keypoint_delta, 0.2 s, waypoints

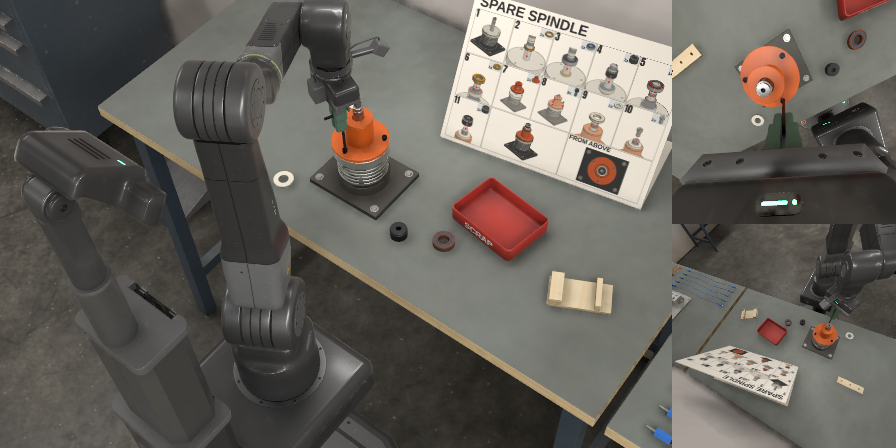R -92 1145 1140, 0 100 0, 42 0 -91, 4. Base. Camera 1349, -7 78 62, 100 9 0

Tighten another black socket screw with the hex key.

R500500501502501495498501504 B500500500
